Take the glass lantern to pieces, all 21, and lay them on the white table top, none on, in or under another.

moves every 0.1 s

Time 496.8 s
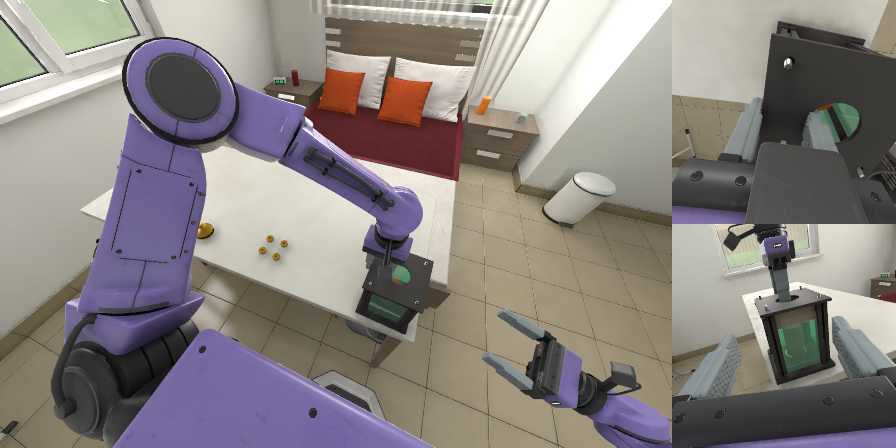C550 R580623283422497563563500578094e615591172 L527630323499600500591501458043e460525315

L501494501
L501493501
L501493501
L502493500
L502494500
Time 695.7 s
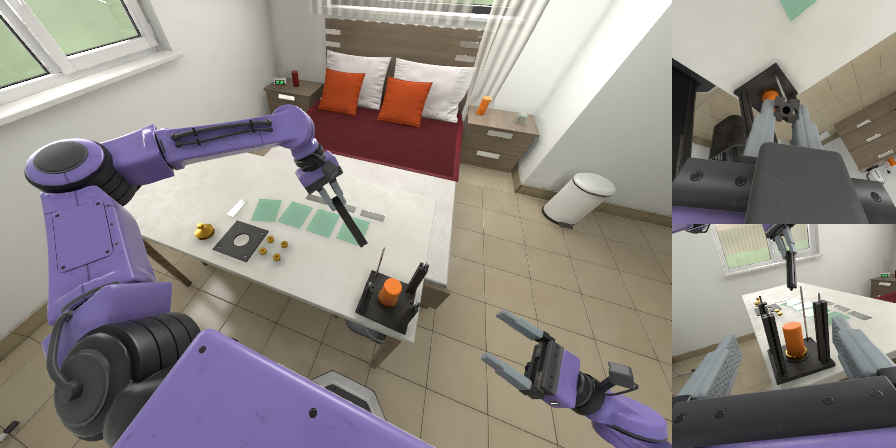C550 R580624283422497563563500578094e616591173 L500608358544589488583465545021e405554320

L492529507484487494500
L492528507484487494500e495519501
L493529506484487494500
L493529506484487493500
L492528506484487493500
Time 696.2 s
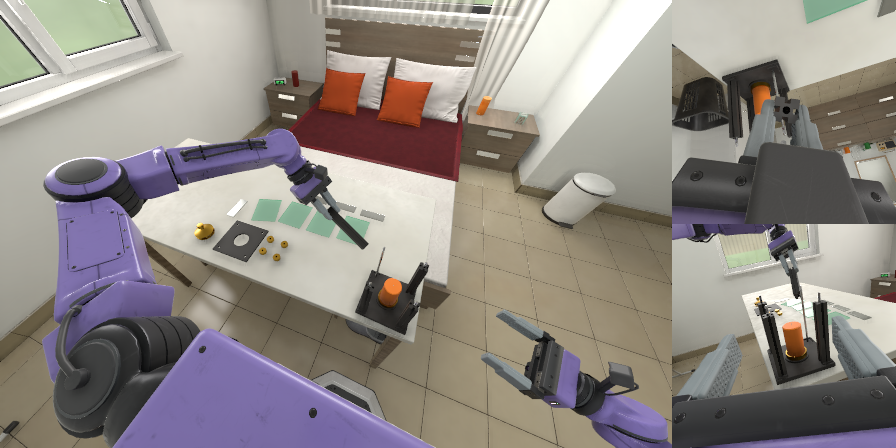C550 R580624283422497563563500578094e616591173 L497622361556580477568473568021e403562320

L492528507484488493500
L493528508484488493500
L493529507484487493500
L492529506484487493500
L492531506485487493500
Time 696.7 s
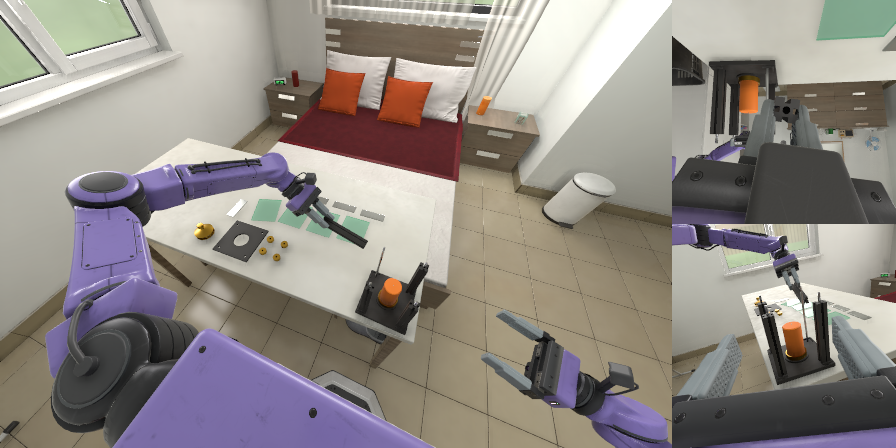C550 R580624283422497563563500578094e616591173 L494635364569566470550486585021e403569321

L491533507485488494500
L491539507486489494500
L491545506488490495500e509527505
L494549504492493497500e512527505
L498548501e515526506
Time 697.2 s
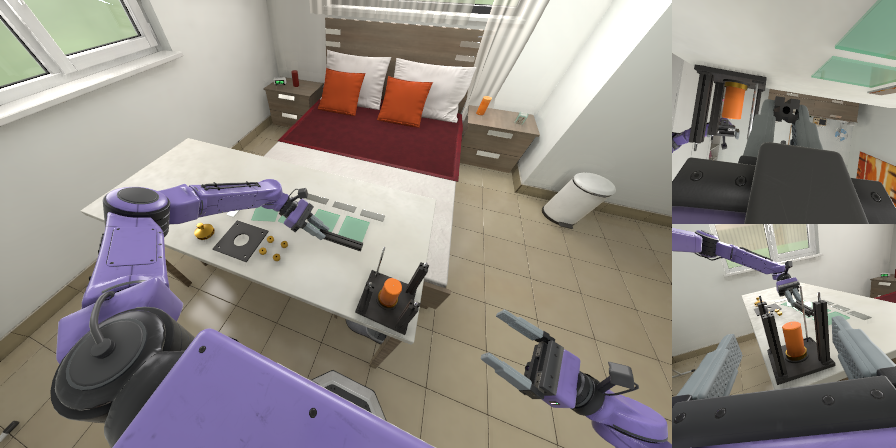C550 R580624283422497563563500578094e616591173 L490654366578555470536499593021e407580323

L501539500
L501528499
L501514500
hold
hold
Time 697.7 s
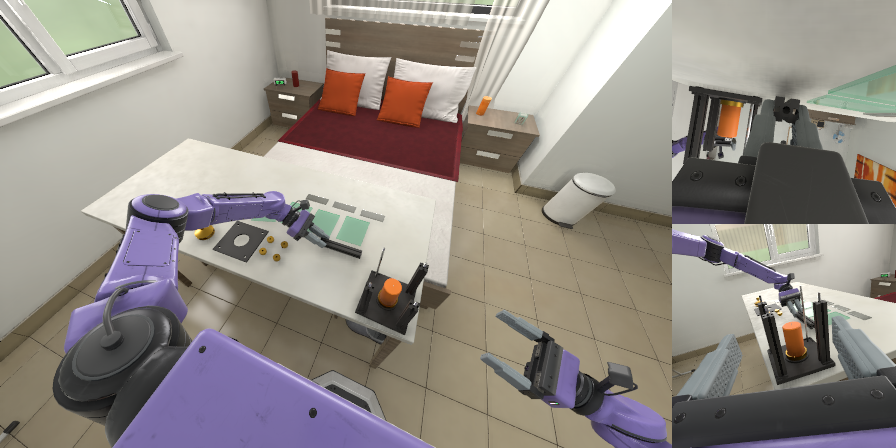C550 R580624283422497563563500578094e616591173 L491664366578555470536499593021e411586325

L500500499
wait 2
L500499500499500499500
L500500500
hold
L501502500
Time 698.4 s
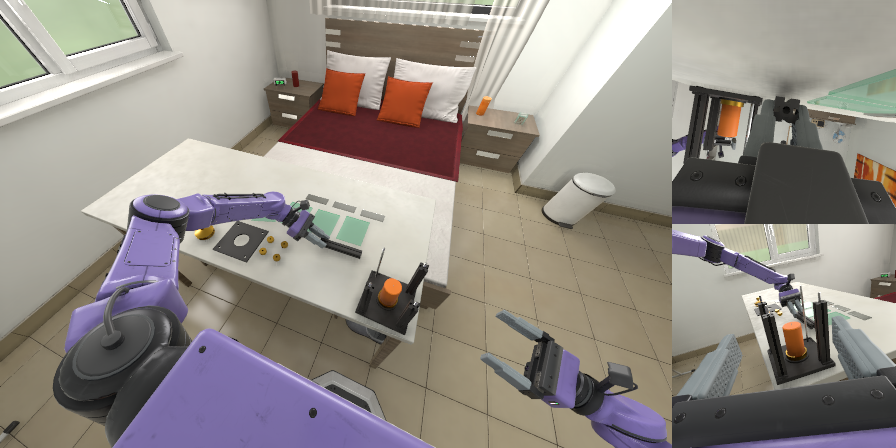C550 R580624283422497563563500578094e616591173 L491664366578554470536500593021e411586325

L500502500
L500503500
L499503499
L500503499
L500503499
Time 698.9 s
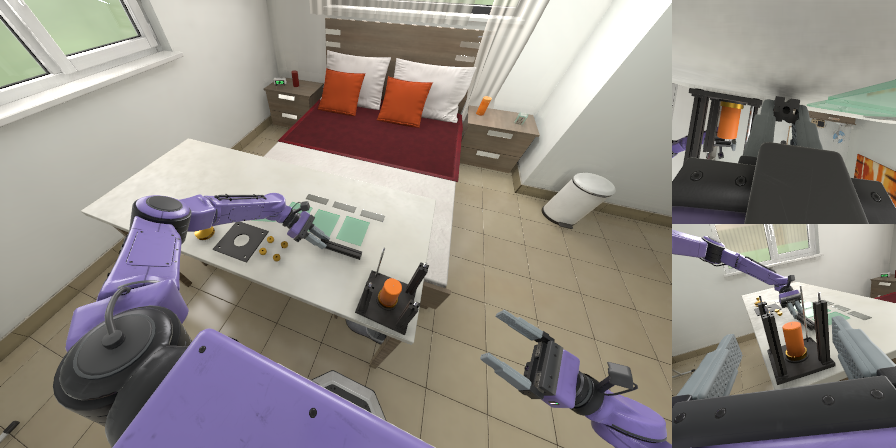C550 R580624283422497563563500578094e616591173 L491666366578554470536500593021e412587325

L500503500
L500503500
L501502500
L501503499
L500503499
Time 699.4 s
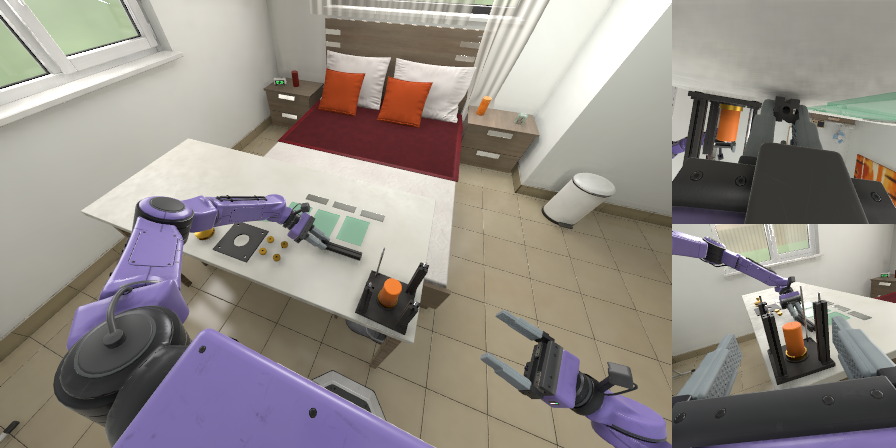C550 R580624283422497563563500578094e616591173 L491667366578554470536500593021e413587325

L500503499
L500502500
L501502500
L500503500
L500500500500500500500
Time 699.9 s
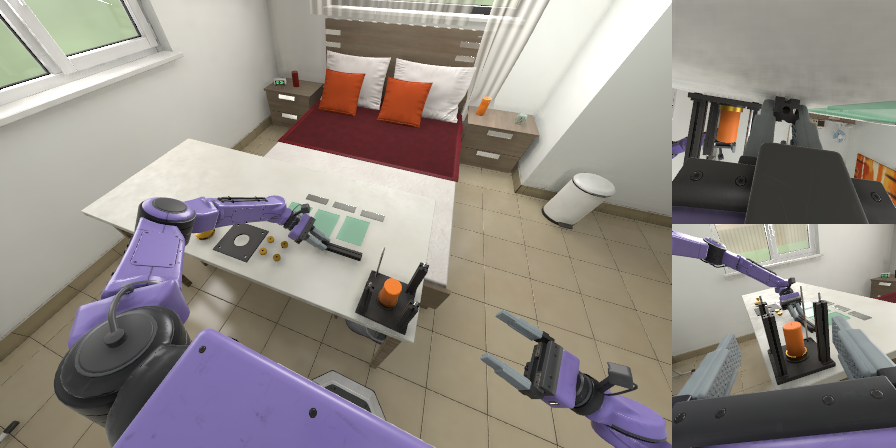C550 R580624283422497563563500578094e616591173 L491668366579554470536500593021e413588325

hold
hold
hold
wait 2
L500500500500500500515
L500500500500500500513
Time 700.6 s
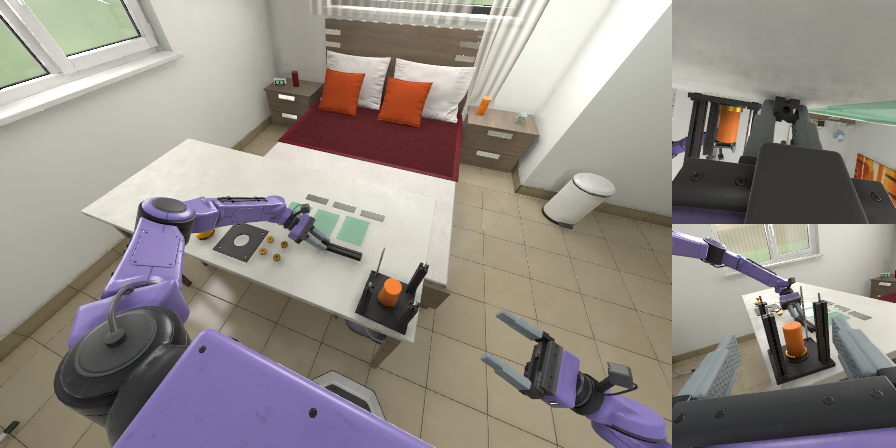C550 R580624283422497563563500578094e616591173 L491668366579554470536500593033e413588325

hold
hold
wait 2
L500493500
L500484500
L501468499
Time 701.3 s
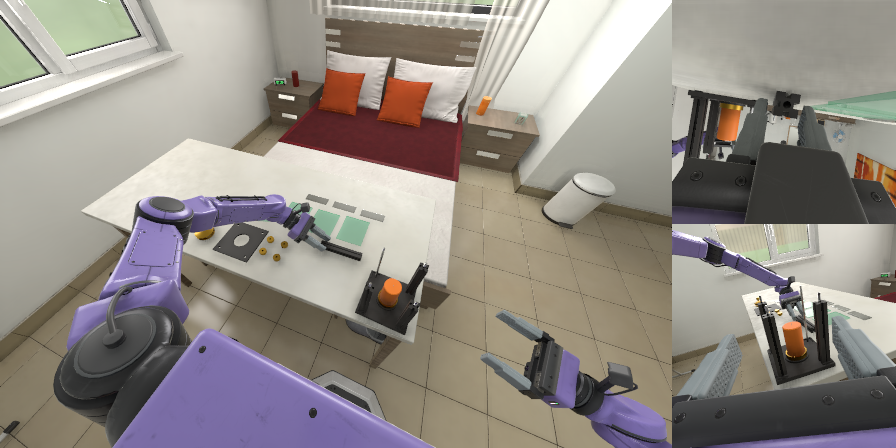C550 R580624283422497563563500578094e616591173 L491667366579554470536500593034e412587325

L502456497501502501500
L505451494506505503500
L509454491510509504500
L512463490514511506500
L513471491515513506503e498481499
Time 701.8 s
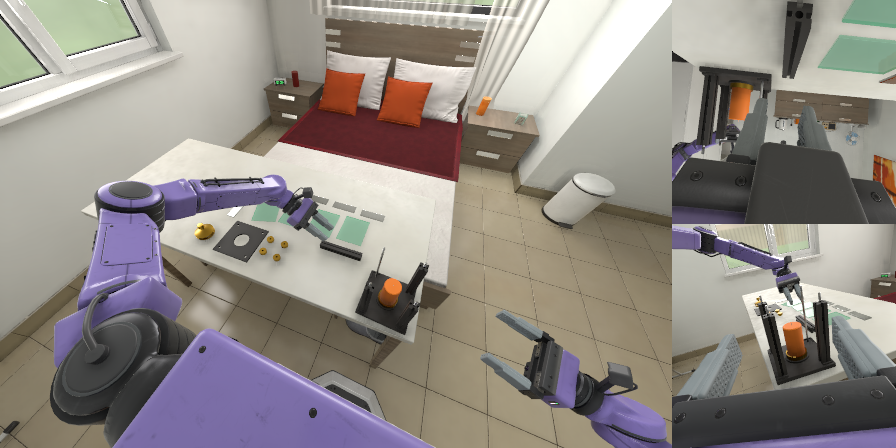C550 R580624283422496563563500578094e616591173 L494647364573561470544492589034e406575323

L512476492516513507500e499485500
L512476493516514507500
L511477493517513507500
L511477493517513507500
L511478493517513506500
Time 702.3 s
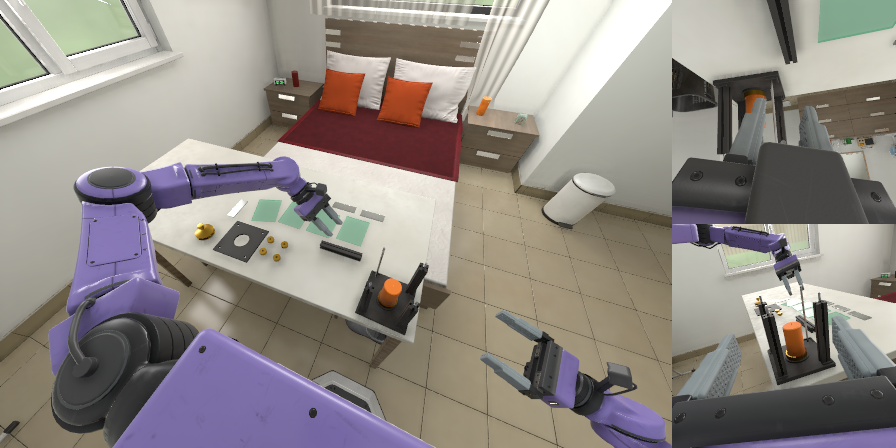C550 R580625283422496563563500578094e616591173 L499636360560576474563476574037e406567323

L512477493516513507503
L512477493516514507500
L513477494516513507500
L513477494517513507500
L514477494517513507500
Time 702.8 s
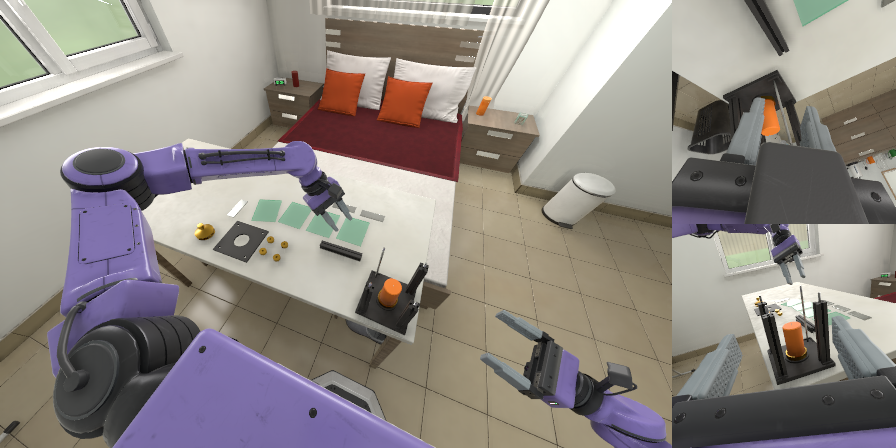C550 R580625283422496563563500578094e616591173 L505626357547587484579467552040e409559324

L514477494517513507500e511484502
L515477493516513506500
L519481489516513506500
L525485484516513507500
L531493479517513507500
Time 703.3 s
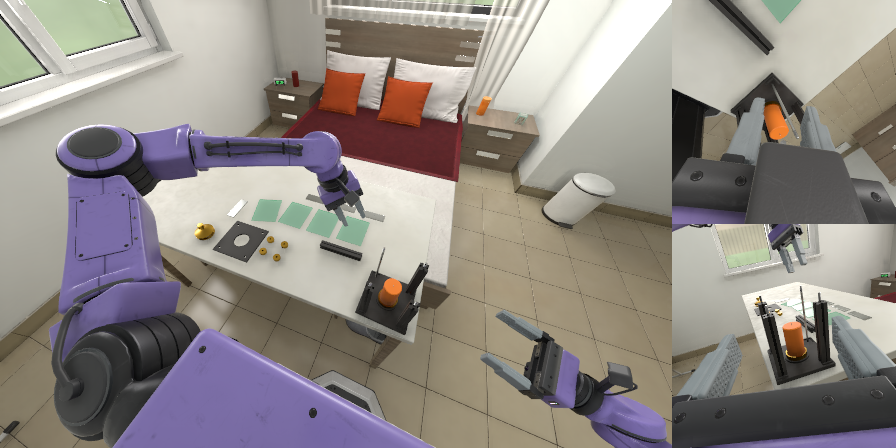C550 R580624283422497563563500578094e616591173 L512617354537593497590466528040e416550325

L535497477517513507500e535480506
L537501475517513506500e539482505
L537501474516513506500e542483504
L536500475516513506500e545482501
L535498476517513507500e546480497
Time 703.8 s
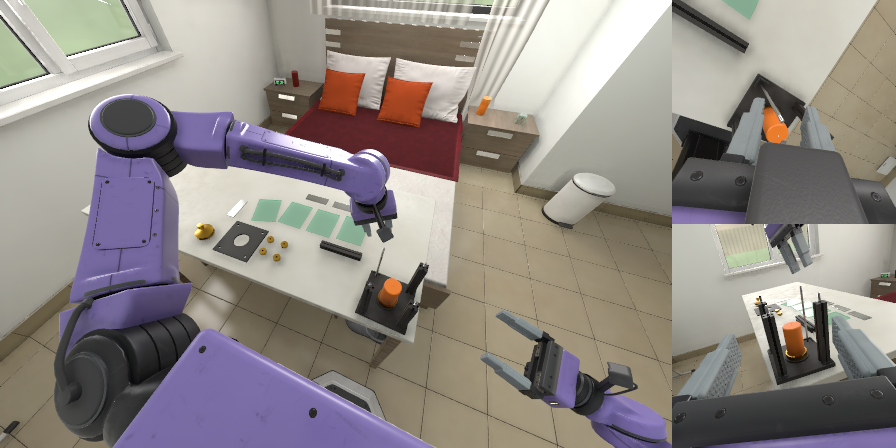C550 R580624283422497563563500578094e616591173 L529616342527595518596473498040e434542327

L535498475517513507500e548481494
L535498474517513506500e549482491
L536498474517514506500e550484488
L535499476517514506500e550487485
L536503475516513507500e552491483
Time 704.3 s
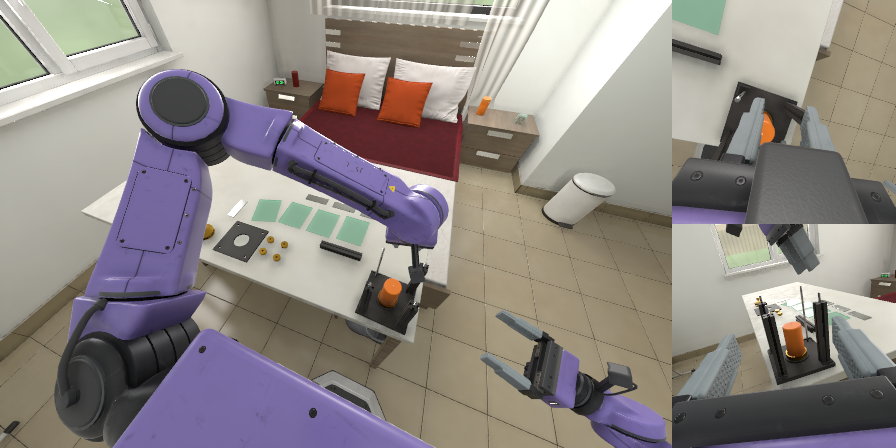C550 R580625283422496563563500578094e616591173 L545616331522590537595488472040e456534323

L536508476516512506500e552496481
L528523480512510504500e546505486
L517537486508506502500e536514492
L506537493503503501500e524516498
L500528498e513513501
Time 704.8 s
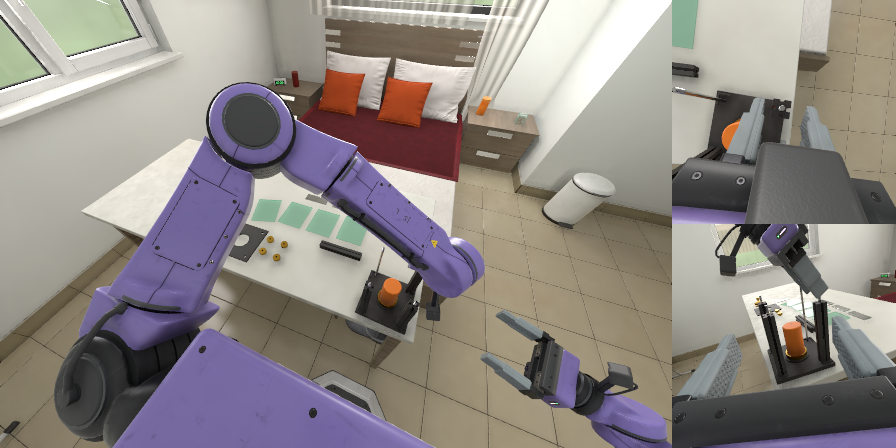C550 R580624283422496563563500578094e616591173 L556626323522584549591501459040e475536317

L499515500
hold
hold
hold
L499500500
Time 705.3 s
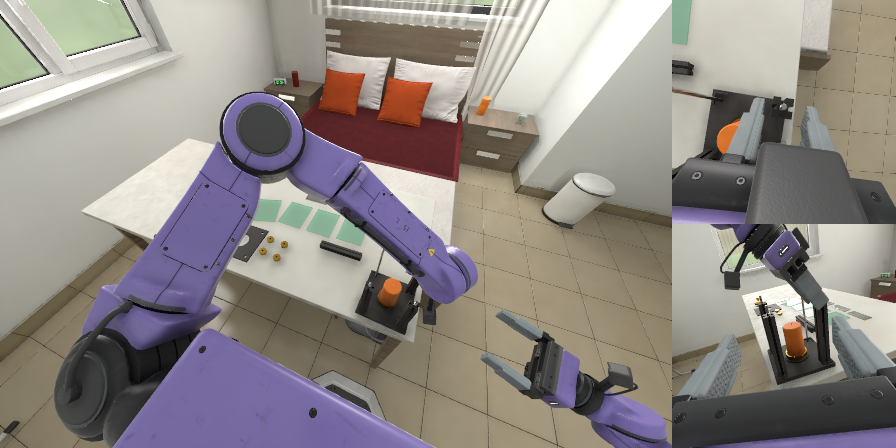C550 R580624283422496563563500578094e616591173 L556630323522584549591500459040e477538318

hold
L499501500
L500503501500500500497
L500506501
L500509502
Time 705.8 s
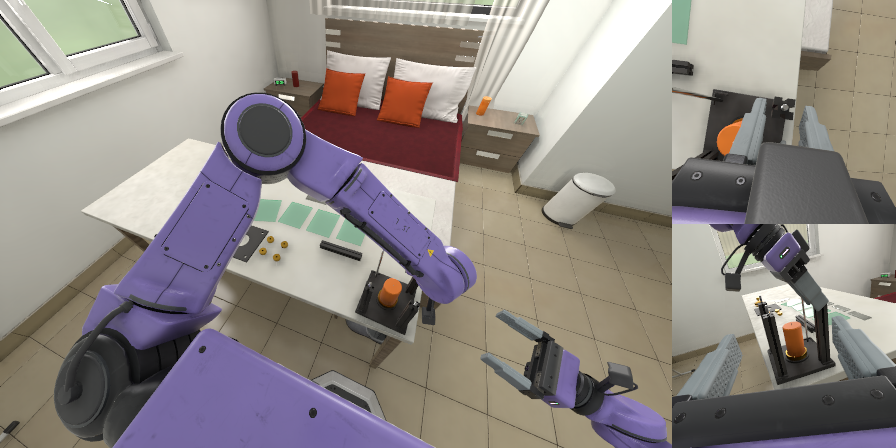C550 R580624283422496563563500578094e616591173 L556631323522584549591500459037e477538318

L500511502
L500511503501500500500
L499508503
L499505502501500500497
L500502501500500499500
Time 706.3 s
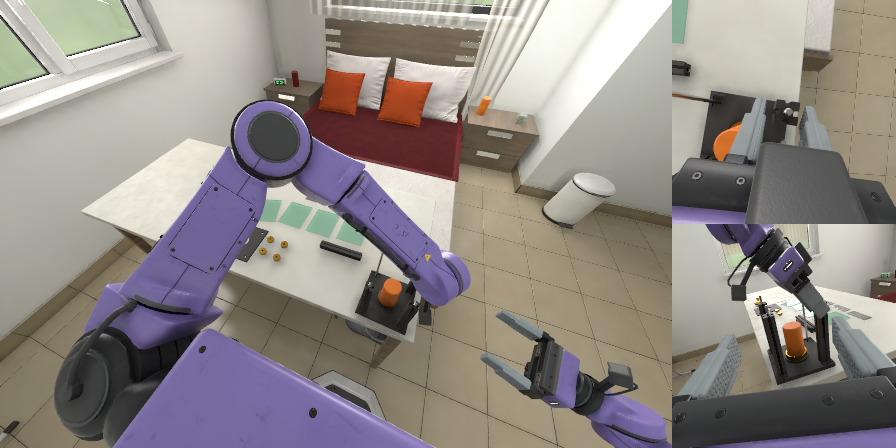C550 R580624283422497563563500578094e616591173 L556635324522584550591501459037e479540318

L500501500
hold
hold
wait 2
L500502499500500501494
L500503498
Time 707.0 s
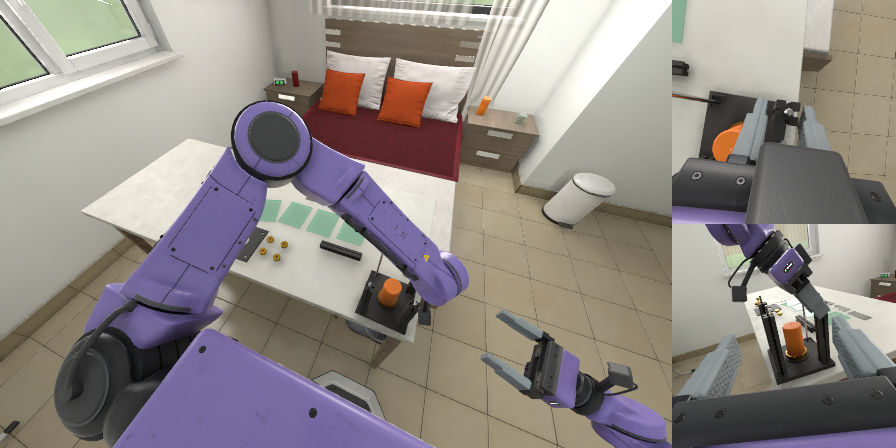C550 R580624283422496563563500578094e616591173 L556635324522584550591500459028e479540318

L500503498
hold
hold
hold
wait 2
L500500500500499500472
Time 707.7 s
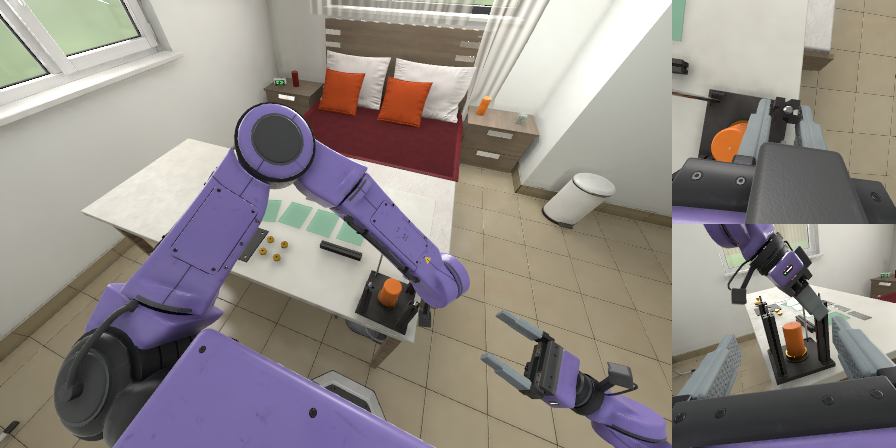C550 R580624283422497563563500578094e616591173 L556636324522584550591501459028e480541318

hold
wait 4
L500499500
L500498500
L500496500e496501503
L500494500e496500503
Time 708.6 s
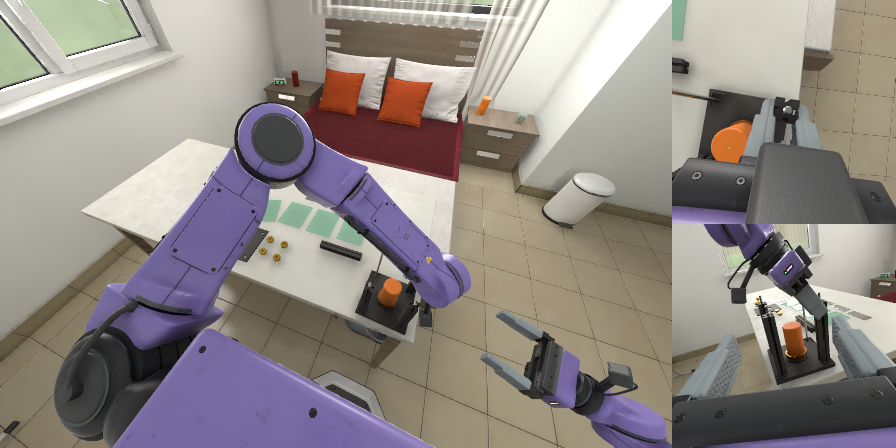C550 R580624283422496563563500578094e616591173 L556636324521584550591501459021e479541318

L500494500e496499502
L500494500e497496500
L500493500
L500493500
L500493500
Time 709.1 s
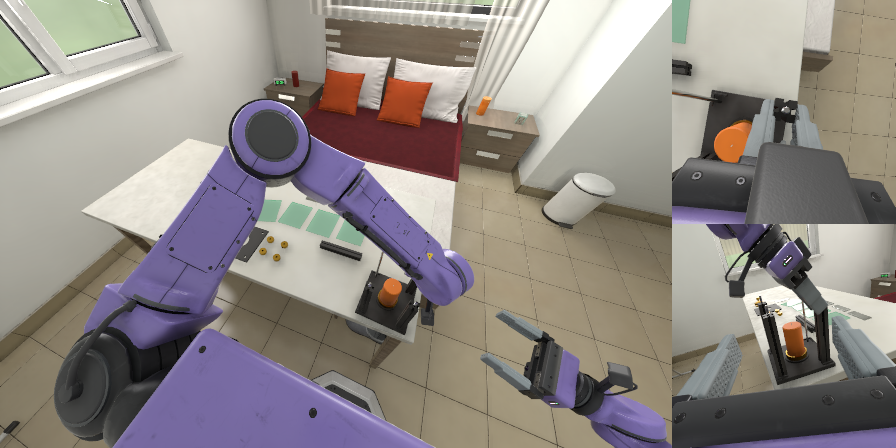C550 R580625283422496563563500578094e616591173 L556633324522584550591501459021e478540318

L500492500
L499491500
L499492500
L499492500
L499492500
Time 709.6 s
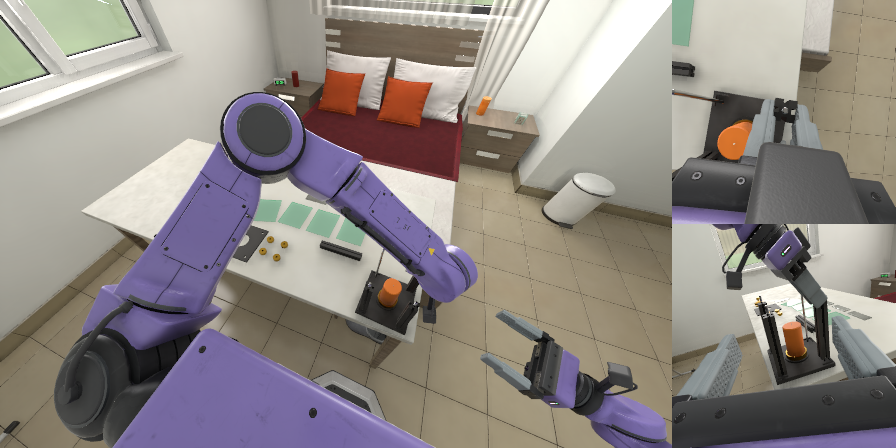C550 R580625283422496563563500578094e616591173 L556630324522584550591500459021e477538318

L499492500
L499492500
L499493500
L499493500
L499494500
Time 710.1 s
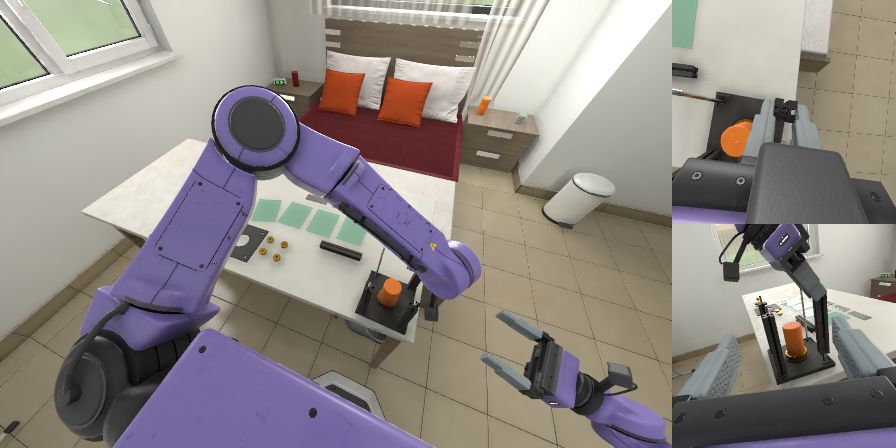C550 R580625283422496563563500578094e616591173 L556626324522584550591500459021e476536317

L499493500
L499493500
L499492500
L499492500
L499492500
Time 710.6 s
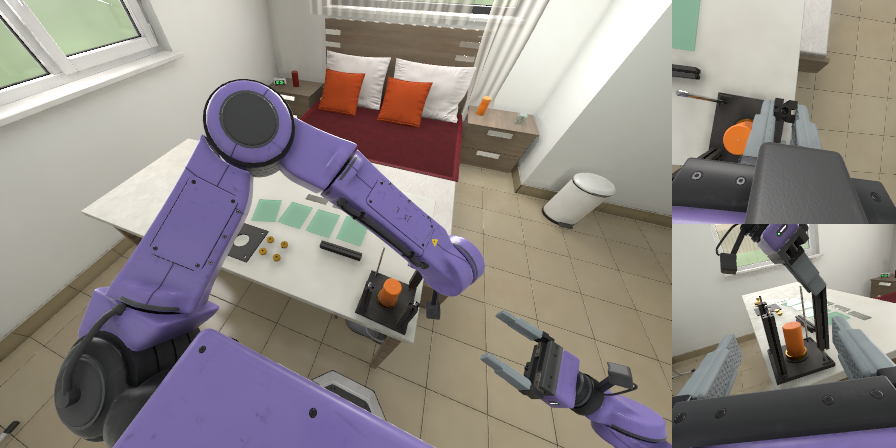C550 R580625283422496563563500578094e616591173 L556623324522584550591500459021e474534317

L499493500e496500502
L499493500e496500502
L499493500e496499501
L499492500e497497499
L499492500e497496499
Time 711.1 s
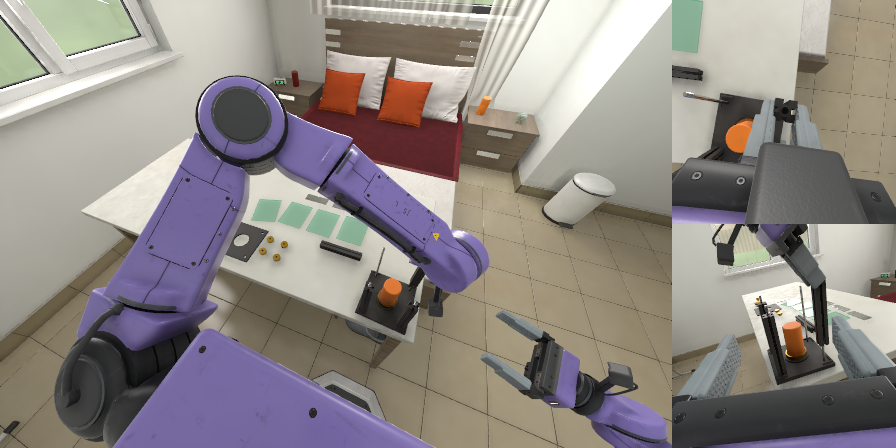C550 R580624283422497563563500578094e616591173 L556620324522584550591500459021e473534317

L499493500e498496499
L499493500e498496499
L499493500e497496499
L499493500e497497499
L499493500e497497499
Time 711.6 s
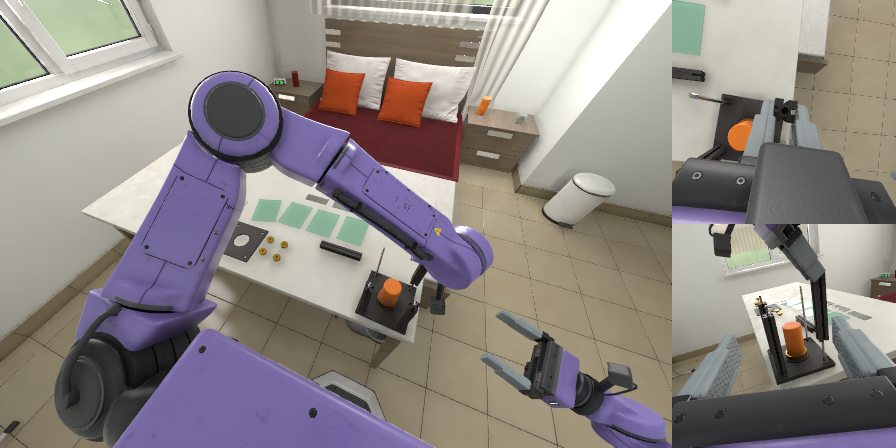C550 R580625283422496563563500578094e616591173 L556617324522584550591500459021e472533317

L499492501e497496499
L499492501e498496499
L500492501e498496498
L500493500
L499493500
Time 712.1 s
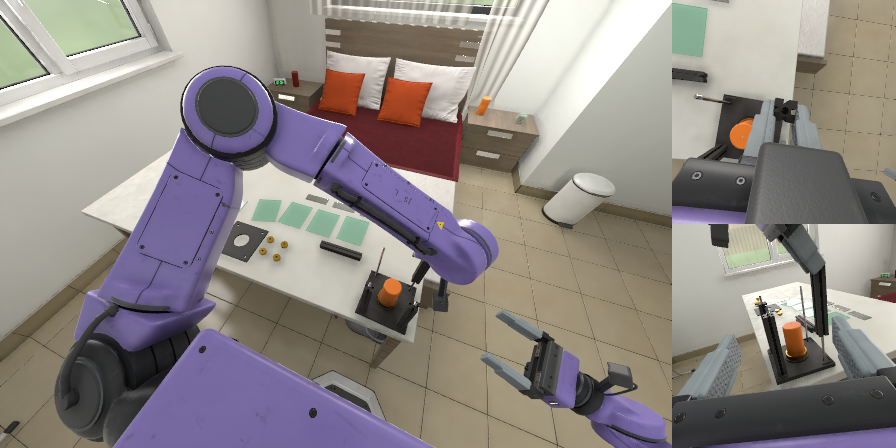C550 R580624283422496563563500578094e616591173 L556614324522584549591500459021e471531316

L499493500
L499493500
L499493500
L499493500
L499493500
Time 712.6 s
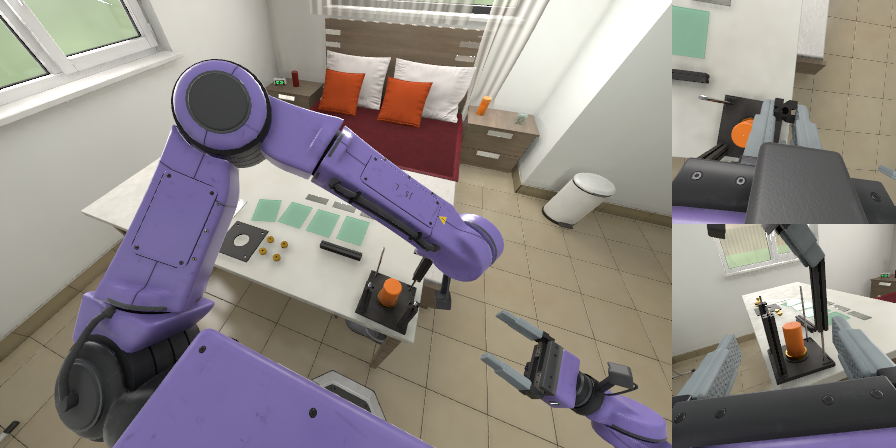C550 R580624283422496563563500578094e616591173 L556611324522584550591500459021e470530315

L500493500
L500492500
L500492500
L500492500
L500493500
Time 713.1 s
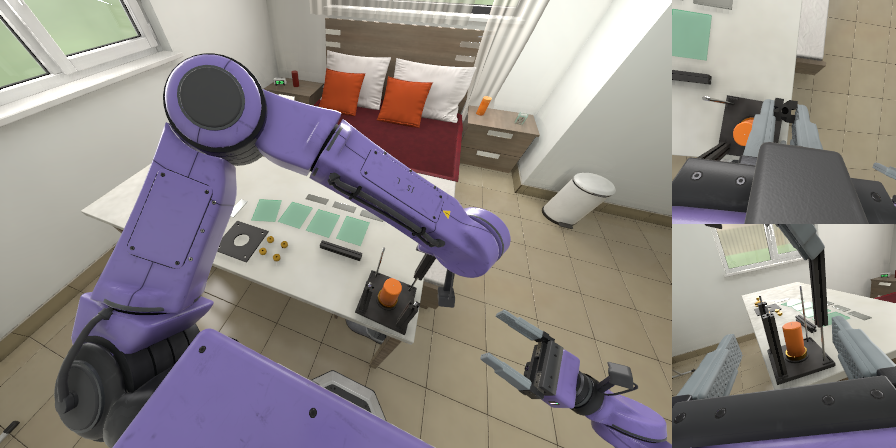C550 R580624283422496563563500578094e616591173 L556608324522584550591501459021e469528315

L499492500
L499492500
L499492500
L499493500
L499492500
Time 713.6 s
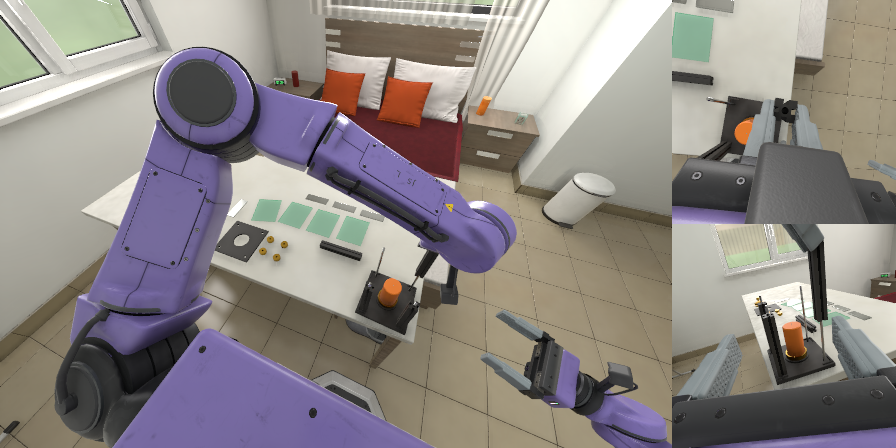C550 R580624283422496563563500578094e616591173 L556605324522584550591500459021e468527314

L499492500e496500502
L499492500e497500502
L499493500e497500501
L499493500e498498499
L499493500e498497499
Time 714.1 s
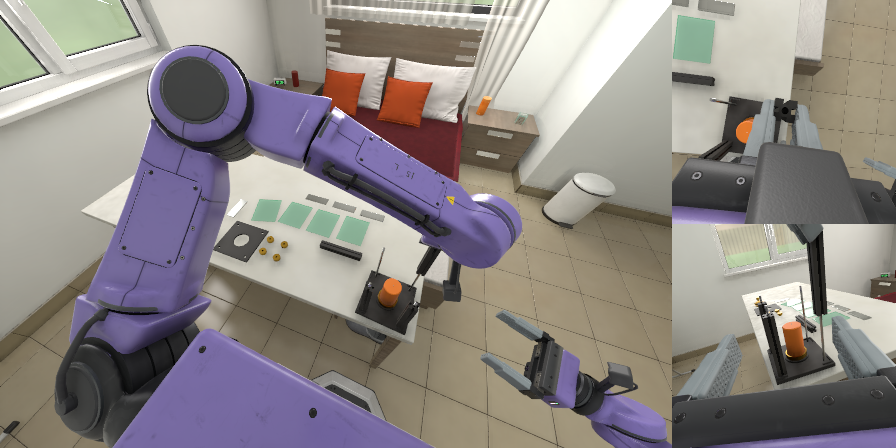C550 R580624283422497563563500578094e616591173 L556601324522584550591500459021e467527314

L499492500e498497499
L499493500e498497499
L499493500e497497498
L499493500
L499492500
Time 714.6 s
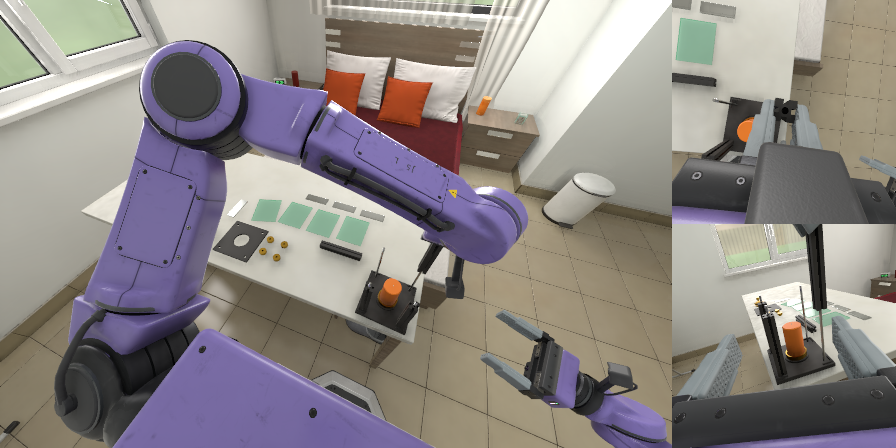C550 R580625283422496563563500578094e616591173 L556599324522584550591500459021e466526314

L499492500
L499492500
L498492500
L498492500
L498492500
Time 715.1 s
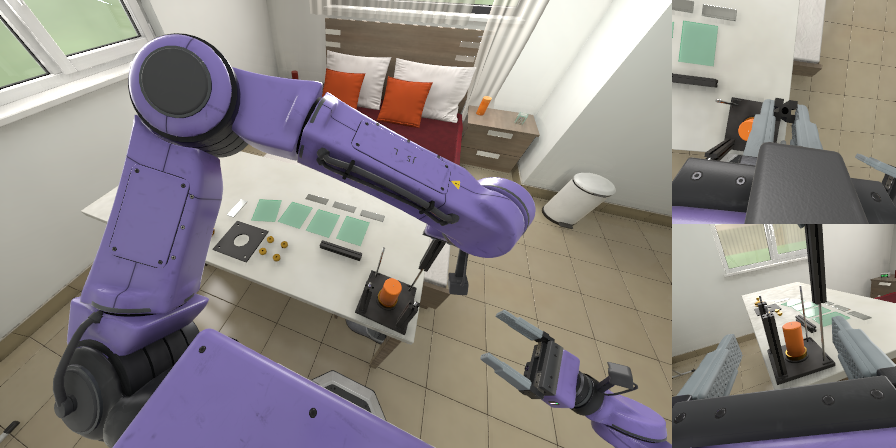C550 R580624283422496563563500578094e616591173 L556595324522584550591500459021e465524313

L498493500
L498493500
L499493500
L499494500
L499495501
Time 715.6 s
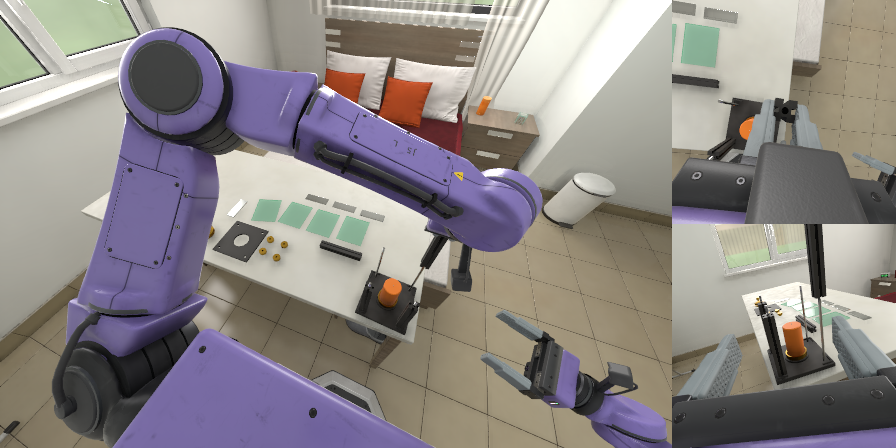C550 R580624283422496563563500578094e616591173 L556592324522584550591500459021e464523312

hold
hold
hold
hold
L499498500
L499496499
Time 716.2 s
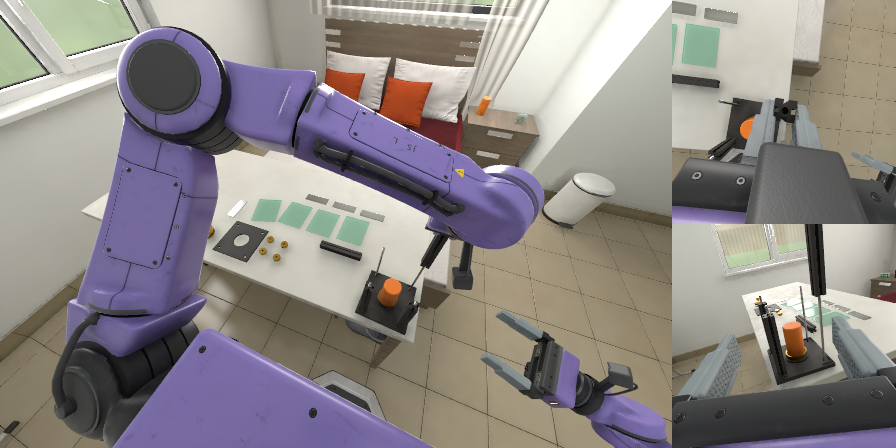C550 R580624283422496563563500578094e616591173 L556591324522584549591500459021e464523312

L500494499
L500493499
L500492499
L501492499
L501493500
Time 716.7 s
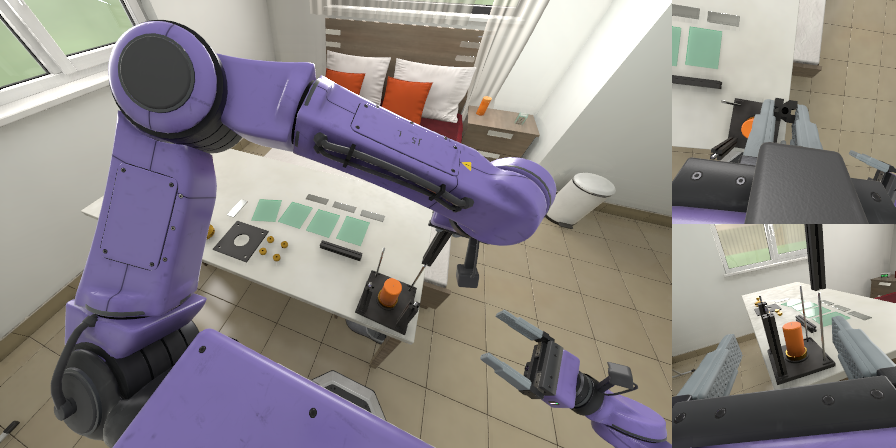C550 R580624283422496563563500578094e616591173 L556588324521584550591501459021e464522311

L501495500e498502503
L500496501e498503504
Le499502503
hold
hold
hold
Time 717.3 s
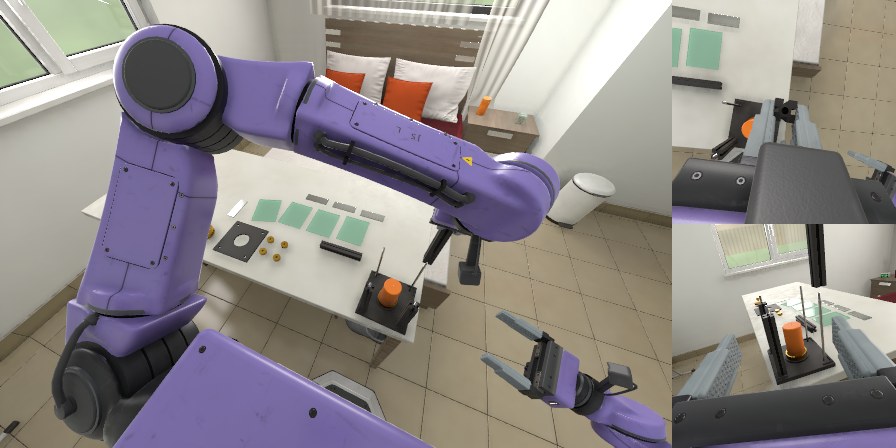C550 R580625283422496563563500578094e616591173 L556587324522584550591501459021e464523312

L499494499
L497489501
L485487507499500499500
L472489513497499499500
L460494519496497498500e457502511
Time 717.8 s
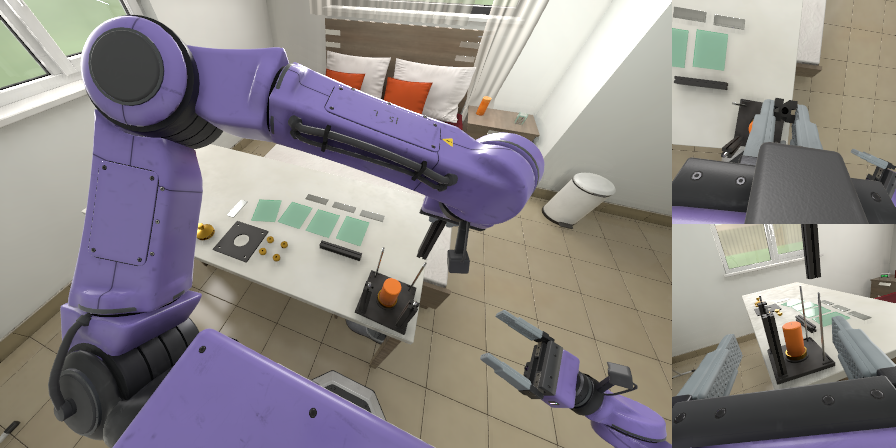C550 R580625283422496563563500578094e616591173 L550583327522585548592499460021e458521313

L455497521496497499500e453506512
L454501522497497499500e452509511
L455503521497497499500e453511508
L455504521496496499500e452513506
L454503522496496499500e452515504
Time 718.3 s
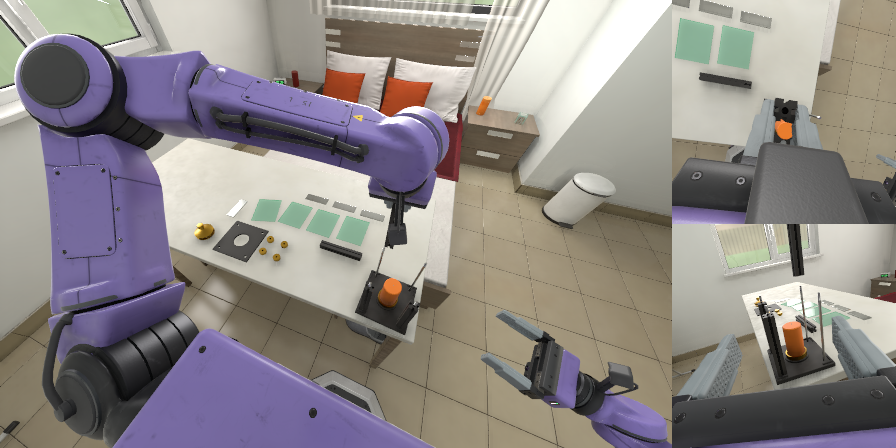C550 R580624283422496563563500578094e616591173 L530584336522587544593494464021e436525317

L453502523496497499500e452517502
L453502523496497499500e452519499
L452501524496497499500e452522496
L451502524496496499500e453525494
L453506524495495498500
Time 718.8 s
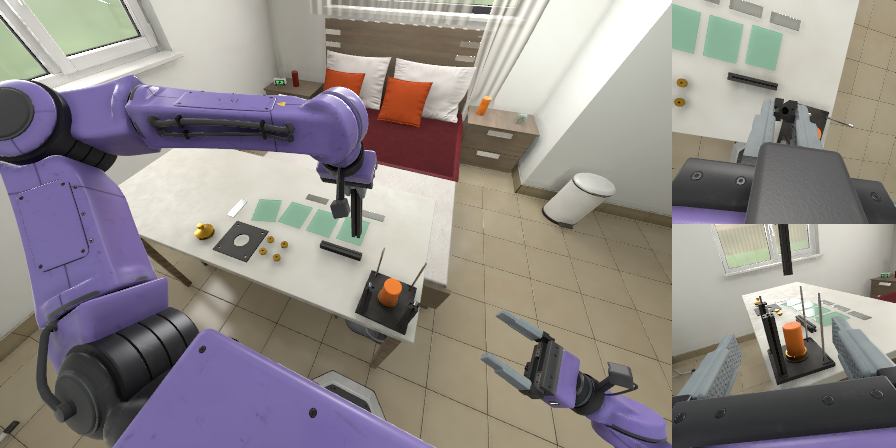C550 R580624283422497563563500578094e616591173 L508585347522589540595490469021e415535316

L456513523493494498500
L465524521489492496500
L474534519486489495500
L482541517485488494500
L487544516484487494500e492523505
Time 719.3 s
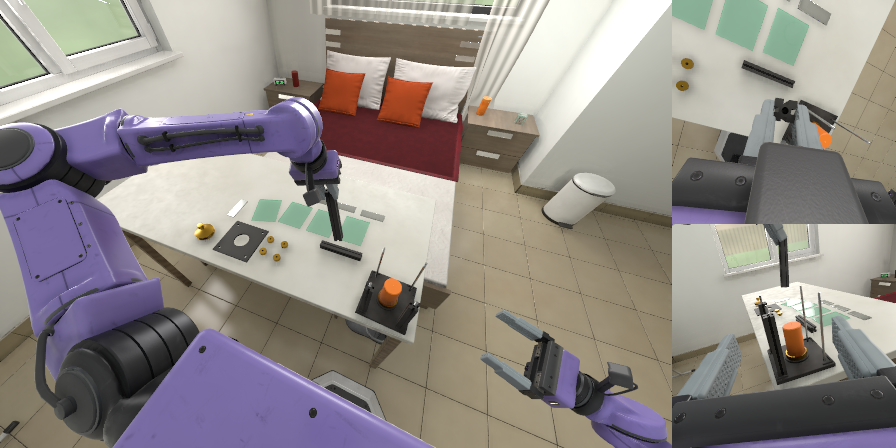C550 R580624283422497563563500578094e616591173 L495598356524593526597479487021e403546315

L490546513484487494500e495523506
L491546512484487494500
L491546512484487493500
L492545513484487493500
L492544513484487493500
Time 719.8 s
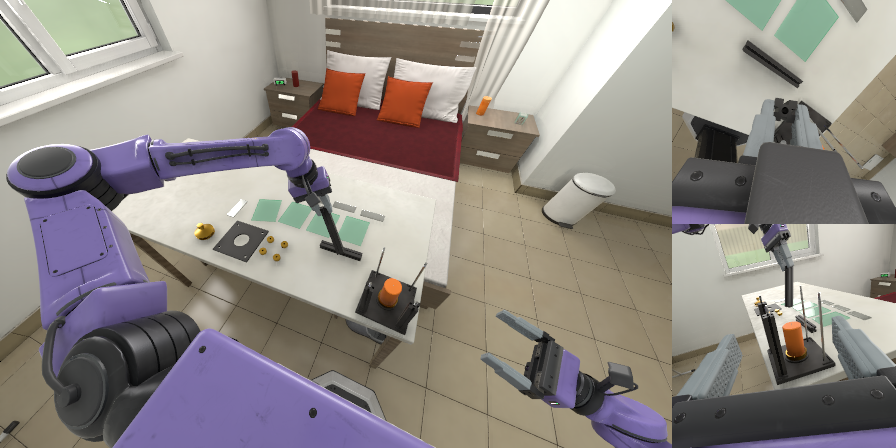C550 R580624283422497563563500578094e616591173 L491619362531595507594469513021e401555317

L492541511484487494500
L492536507484487493500
L494532502484487493500
L494526498484487493500
L494522494484488494500e496516500
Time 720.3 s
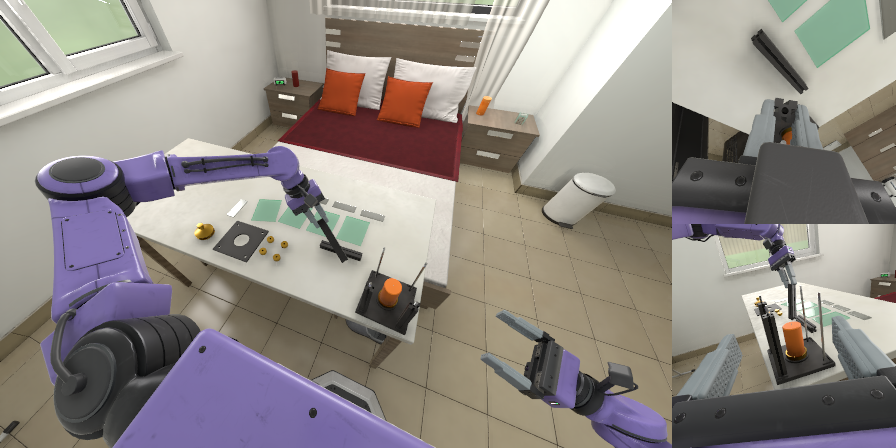C550 R580624283422497563563500578094e616591173 L488633364540591492586466538021e402561319

L495519493484488494500e494515498
L496518493484487493500e496514499
L497517493484487493500
L496516493484487493500
L496515492483487493500
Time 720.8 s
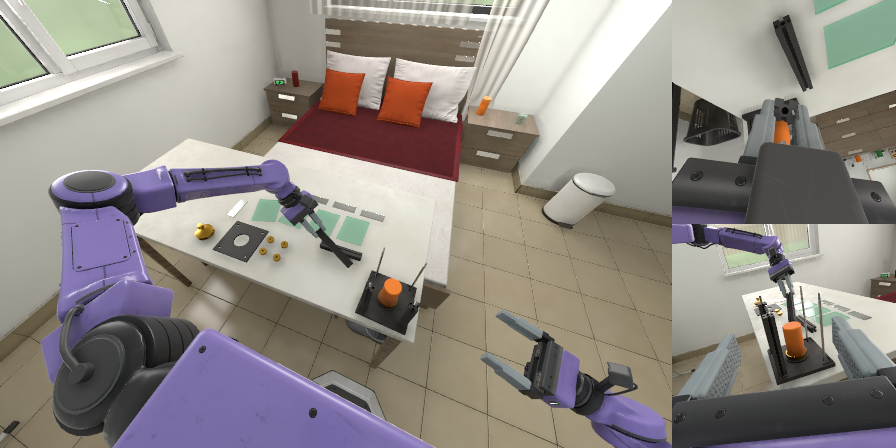C550 R580625283422497563563500578094e616591173 L486643360553582478571471564021e400567319

L496515493483487493500
L497515493484488493500
L497516494484488493500
L497516495484487494500
L497517494483487494500
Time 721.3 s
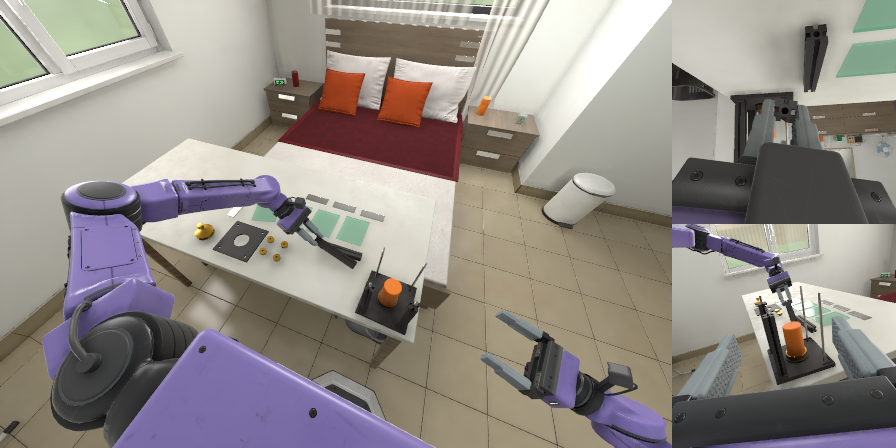C550 R580625283422497563563500578094e616591173 L485650358567568470554484583021e400572318

L497518494484487493500
L497520494484488493500
L498525495486489494500
L499530496489491495500
L500528497493495497500
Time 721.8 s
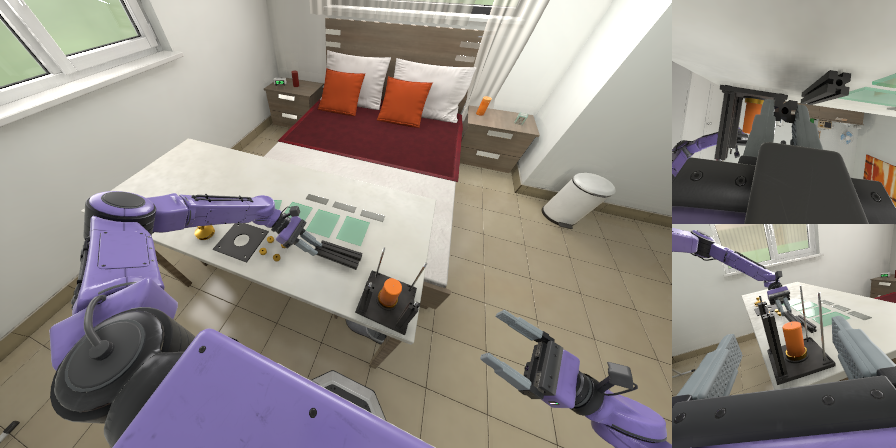C550 R580624283422497563563500578094e616591173 L484661355578555469538499593021e401579319

L501522498
L501512499
hold
hold
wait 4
L500500500
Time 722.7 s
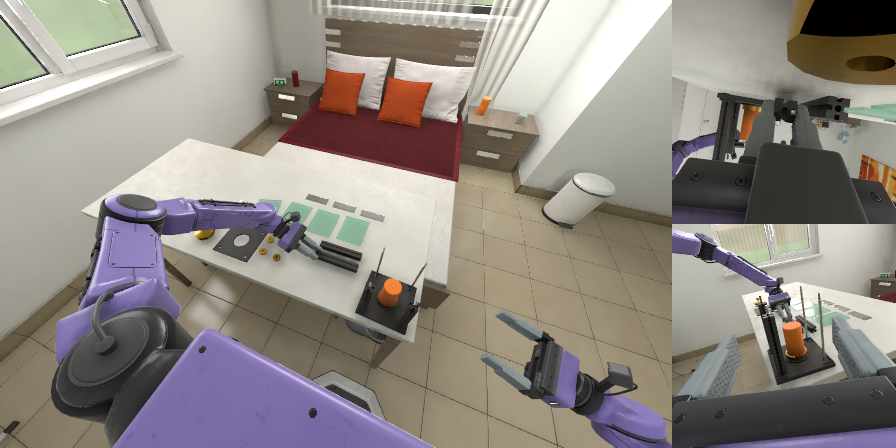C550 R580624283422497563563500578094e616591173 L484666355578554469537500593021e403582321

L499501500
L499502501
L499503501500499500500
L499503500
L499503499
